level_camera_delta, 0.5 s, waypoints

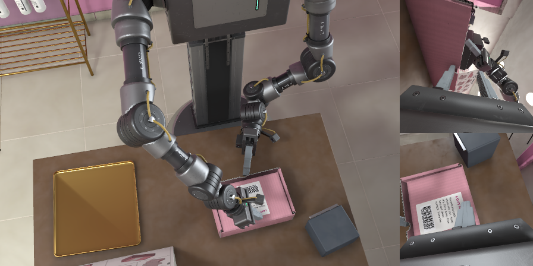R 121 1497 475, 56 83 -1, 16 -12 -98, 0. L 92 1495 633, -15 0 -99, 0 -100 0, 52. Base. Camera 2391, -3 89 46, 100 4 0

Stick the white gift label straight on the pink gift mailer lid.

R491504536501499501500 L501501497500500500501 B500500500
